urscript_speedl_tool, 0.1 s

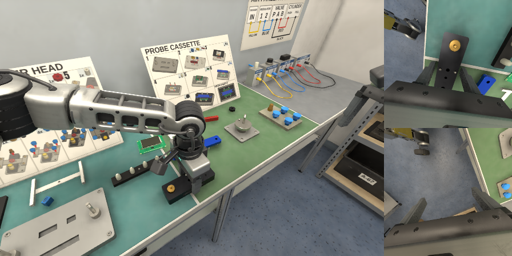R 359 231 237, -1 100 0, -28 0 96, 110. L -8 410 262, 0 100 0, -53 0 85, 60. Base. Head -2 40. Camera 437, 0 65 76, 100 0 0

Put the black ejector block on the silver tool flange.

speedl(in_tool([0.000, 0.000, 0.000, 0.00, 0.00, 0.00]), a=5) # right
rq_move(0) # right
speedl(in_tool([-0.005, 0.007, 0.024, 0.00, 0.00, 0.00]), a=5) # left
rq_move(116) # left
set_base([0.000, 0.000, 0.00])
set_head([0.00, 0.00])
